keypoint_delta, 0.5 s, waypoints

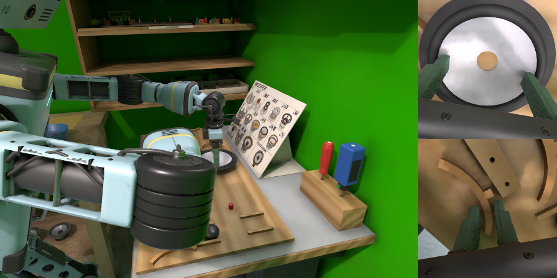R -113 473 537, 0 100 1, 99 1 -14, 19. L 12 452 832, 1 100 0, 5 0 -100, 94. Base. Camera 505, -1 42 91, 100 3 0

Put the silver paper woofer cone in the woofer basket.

R500502499518499498481499504 L500500500501500486500500512 B500500500
